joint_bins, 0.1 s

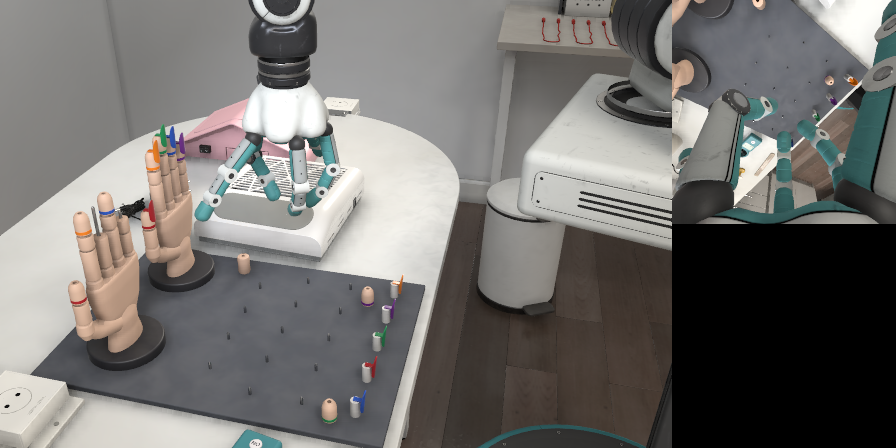R joints -36 20 117 0 42 -139, 433 275 196, 0 1 -100, -100 9 0, 33, tips 0 -25 146, 113 -37 129, 14 20 146, -14 20 146, -112 -37 129. Torso joints 683. Camera -13 907 598, 44 -74 -50, -86 -51 -1

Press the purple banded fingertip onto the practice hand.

129 127 141 128 117 133 54 128 128 128 128 128 128 128 128 128 128 128 128 128 128 128 128
